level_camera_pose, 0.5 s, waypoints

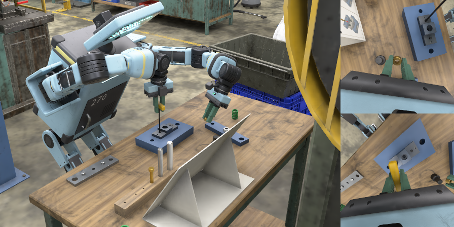R -51 778 1548, 0 100 0, 89 0 46, 15. L 150 820 1546, -43 88 -20, -43 0 90, 22. Base. Camera 940, 0 46 89, 100 1 0
R487695637500600500589500546015 L538705637457588480457500590022 B500500500

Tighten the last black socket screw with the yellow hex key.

R487693637500600500599500511000 L538705637457588480457500590000
